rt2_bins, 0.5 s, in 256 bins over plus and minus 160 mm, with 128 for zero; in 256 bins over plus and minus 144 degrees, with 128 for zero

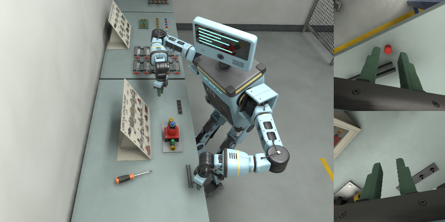R 349 -264 121, 0 0 -100, -82 -57 0, 23. L 472 385 47, 0 0 -100, 91 41 0, 30. Base. Camera 1012 868 1260, -38 -60 -70, -86 50 4

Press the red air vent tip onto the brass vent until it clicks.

0 128 128 128 128 128 128 201 129 124 104 128 128 128 205 128 128 128
